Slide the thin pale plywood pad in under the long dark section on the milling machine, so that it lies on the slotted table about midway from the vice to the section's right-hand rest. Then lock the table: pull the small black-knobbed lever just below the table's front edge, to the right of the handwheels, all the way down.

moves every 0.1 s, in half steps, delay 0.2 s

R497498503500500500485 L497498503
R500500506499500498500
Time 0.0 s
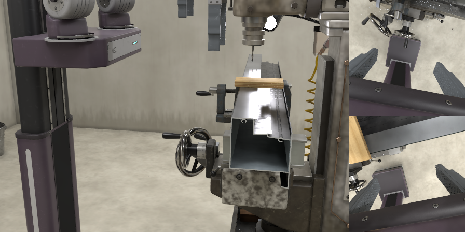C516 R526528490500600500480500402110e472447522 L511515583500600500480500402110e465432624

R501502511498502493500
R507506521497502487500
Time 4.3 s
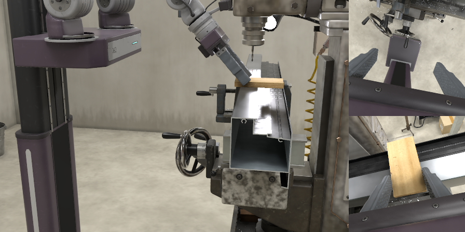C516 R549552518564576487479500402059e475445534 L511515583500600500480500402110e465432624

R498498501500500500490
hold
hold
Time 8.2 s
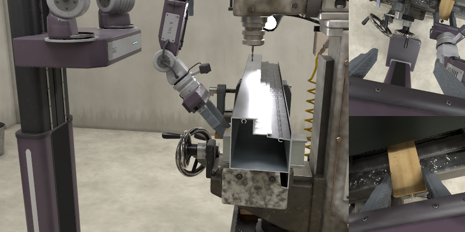C516 R541595541565574487480501402059e500481550 L511515583500600500480500402110e465432624

R548508490497500489500
R553506489498500491500
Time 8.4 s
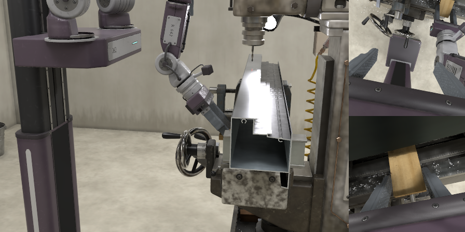C516 R545596540568572486479500402059e500484550 L511515583500600500480500402110e465432624

R544508491
R531510494
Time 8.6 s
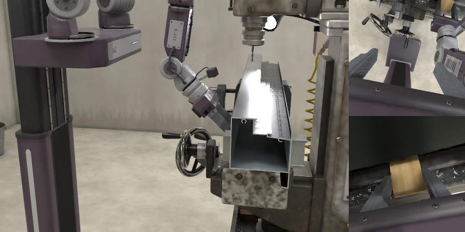C516 R551596539571569485479500402059e501485549 L511515583500600500480500402110e465432624

R520510495501500498500
R511508497
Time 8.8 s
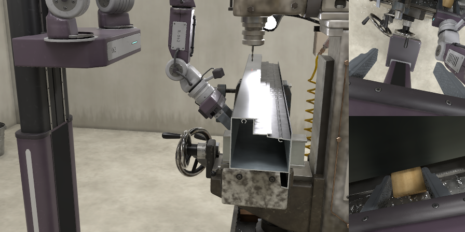C516 R554597538571569485479500402059e501486548 L510515583500600500480500402110e465432624

R507508498
hold
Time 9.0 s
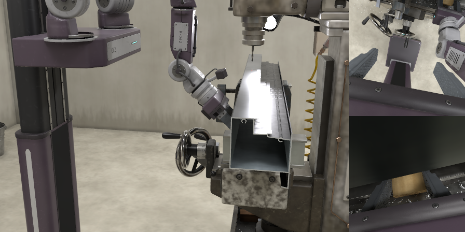C516 R555597538571569485479500402059e501487548 L510515583500600500480500402110e465432624

hold
R500500500500500500500
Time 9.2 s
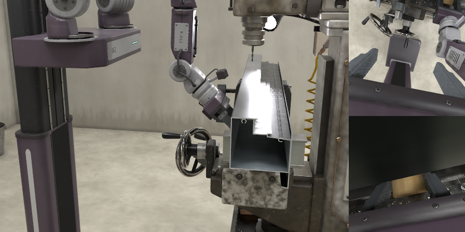C516 R556597538571569485479500402059e501487548 L510515583500600500480500402110e465432624

hold
hold
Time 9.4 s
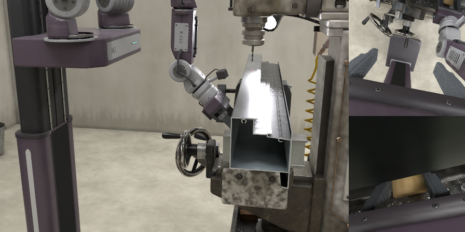C516 R556597538571569485479500402059e501487548 L510515583500600500480500402110e465432624

hold
hold
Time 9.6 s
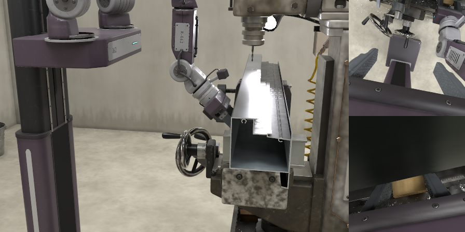C516 R556597538571569485479500402059e501487548 L511515583500600500480500402110e465432624

R498498501
hold
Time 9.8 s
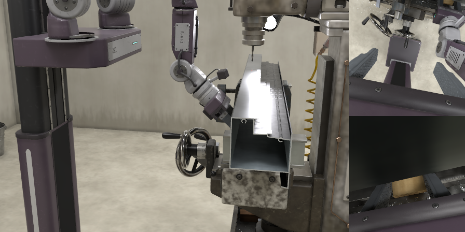C516 R556597538571568485479500402059e501487548 L511515583500600500480500402110e465432624

hold
hold
R498498499500500500521
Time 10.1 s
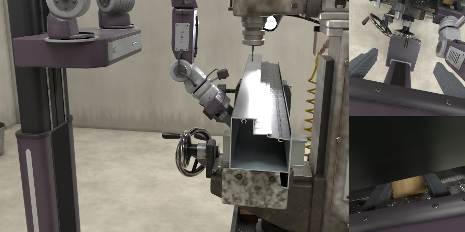C516 R556597538571569485479500402059e501487548 L511515583500600500480500402110e465432624

hold
hold
hold
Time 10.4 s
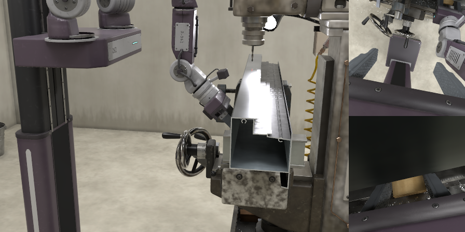C516 R556597538571569485479500402059e501487548 L511515583500600500480500402110e465432624

R498498501
R489498503
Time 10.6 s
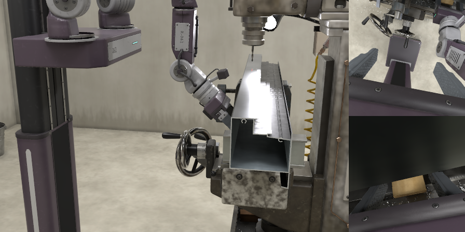C516 R556597538571569485479500402080e501487548 L511515583500600500480500402110e465432624

R480498505
R465494507501500502500
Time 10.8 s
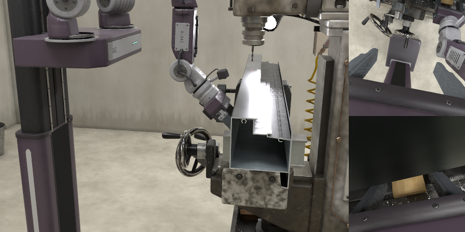C516 R555597538571569485479500402080e501486548 L511515583500600500480500402110e465432624

R452490510503500505500
R444492510502500509500
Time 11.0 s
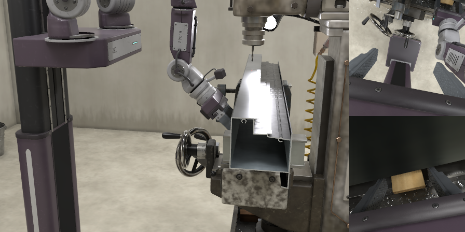C516 R552597538570569485478501402080e501485549 L511515583500600500480500402110e465432624

R442494507502500509500
R453496504502500509500
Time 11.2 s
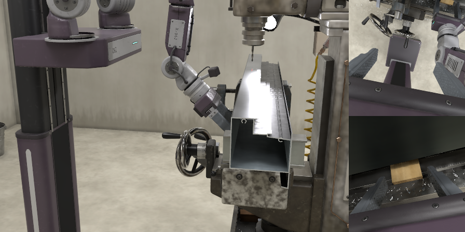C516 R546596539568572486479501402080e500483550 L511515583500600500480500402110e465432624

R470498502500500506500
R485500502
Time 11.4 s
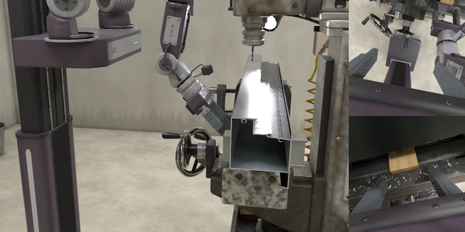C516 R541595540566574486479501402080e500481550 L511515583500600500480500402110e465432624

hold
hold
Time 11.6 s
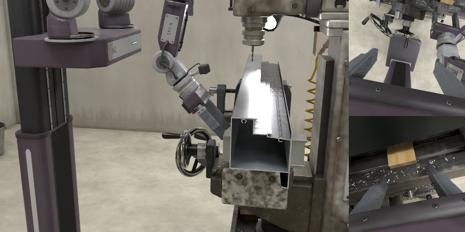C516 R539595540565575486479500402080e500481550 L511515583500600500480500402110e465432624

R494500500499496502460
R490504499496492505460
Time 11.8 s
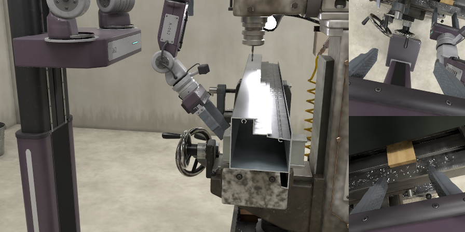C516 R539595540565575486478500402080e500481550 L511515583500600500480500402110e465432624

R484506498492488508460
R480508499489482511474
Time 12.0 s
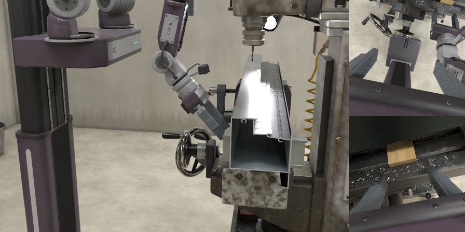C516 R538596540564576487481499402062e500481549 L511515583500600500480500402110e465432624

R474510497488478515500
R470514496485474517500
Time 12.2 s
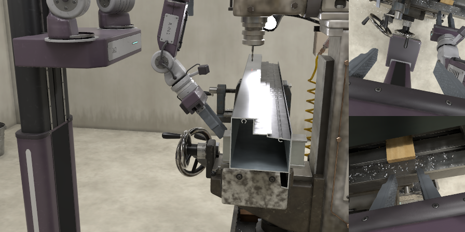C516 R536597540562578488488494401040e500480549 L511515583500600500480500402110e465432624

R468516495485472519500
R469516494485472519500
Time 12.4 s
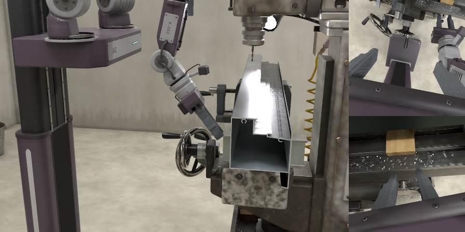C516 R533598539558581489498488401036e500480547 L511515583500600500480500402110e465432624

R473516493483472516500
R477520492482472514500
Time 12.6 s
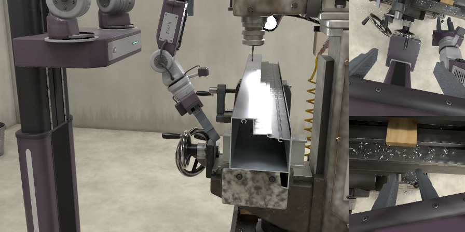C516 R530600539553584490510483402036e499480545 L511515583500600500480500402110e465432624

R484526491483470510500
R488530491483470508500
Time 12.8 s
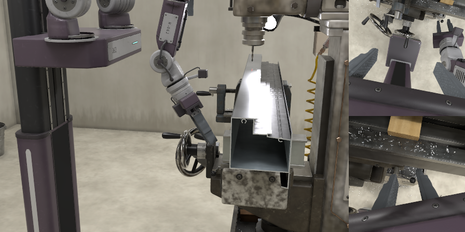C516 R528603538550586490521477405036e500481544 L511515583500600500480500402110e465432624

R491532489482470505500
R493534488482468505500
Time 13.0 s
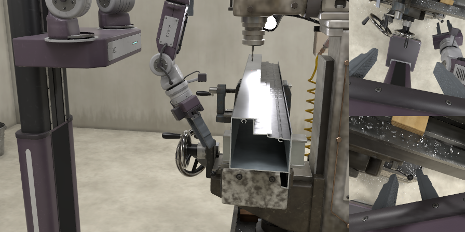C516 R527606537548587490533472410036e500483543 L511515583500600500480500402110e465432624

R493532488482468504500
R493532488482470504500
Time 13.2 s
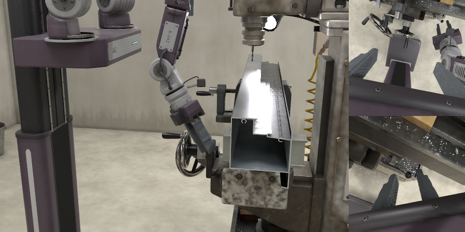C516 R526610535548587490544467416036e501487541 L511515583500600500480500402110e465432624

R497532487485472502500
R501532490485474500500
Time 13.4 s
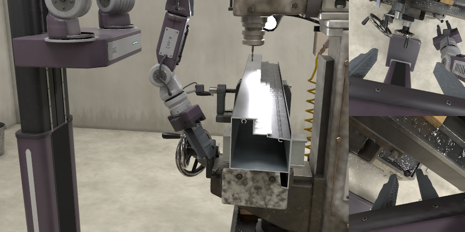C516 R526614534548587490553462424036e502491540 L511515583500600500480500402110e465432624

R508534492486480498500
R516536494489486495500
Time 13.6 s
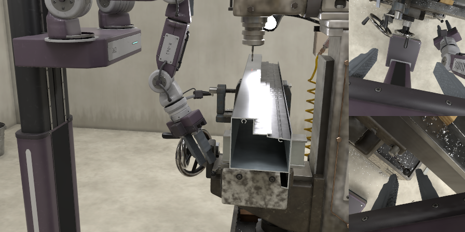C516 R526617532549587490561459432036e502495538 L511515583500600500480500402110e465432624

R520532495491488494500
R518526496493490494500
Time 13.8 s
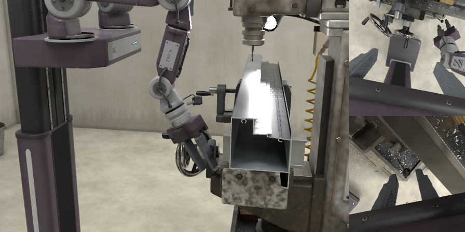C516 R528622532550586490564455438036e502500538 L511515583500600500480500402110e465432624

R513516497495494495500
R508510500497498495500
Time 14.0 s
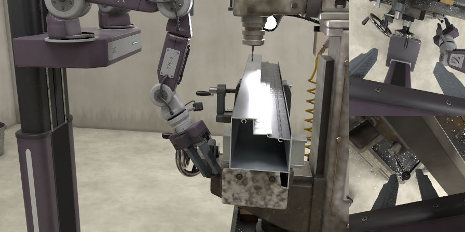C516 R530625531553584489565452442036e502504538 L511515583500600500480500402110e465432624

hold
hold
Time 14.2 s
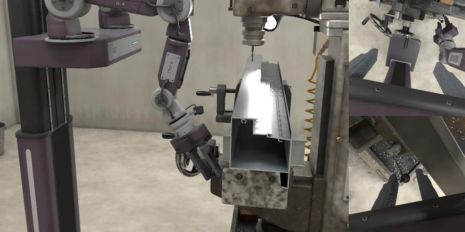C516 R531626531554583489565450443036e502506538 L511515583500600500480500402110e465432624

hold
R500498500500500500479
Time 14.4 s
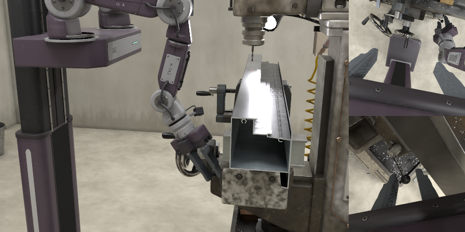C516 R531626531554583489565450443036e502506538 L511515583500600500480500402110e465432624

hold
hold
hold
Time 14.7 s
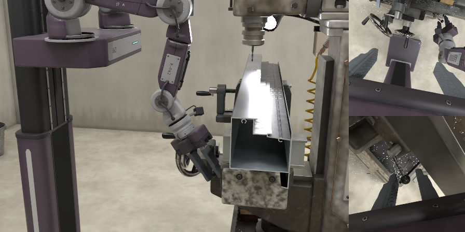C516 R531627531554584489566450443017e502506538 L511515583500600500480500402110e465432624

R500498500501504498500
R499506502505508497497
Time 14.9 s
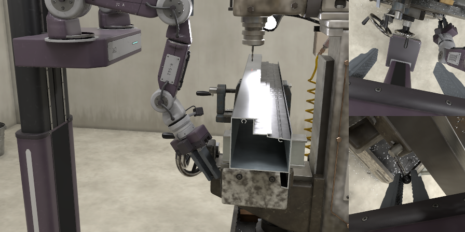C516 R531627531554583489565450443018e502507538 L511515583500600500480500402110e465432624

R501514504511516497500
R502522507515522498506
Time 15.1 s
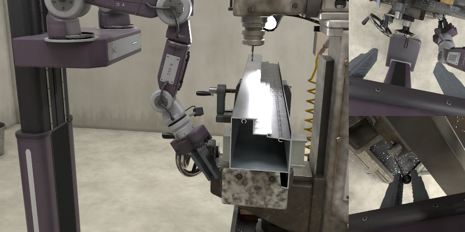C516 R531627531555583489563450441018e502507538 L511515583500600500480500402110e465432624

R503528511518526496500
R504532518518528495500
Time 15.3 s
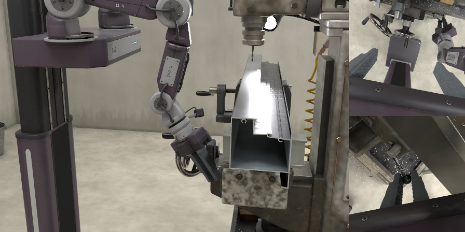C516 R531629531554583489557453433018e502509539 L511515582500600500480500402110e465432624

R504530522520530495500
R505526526522530496500
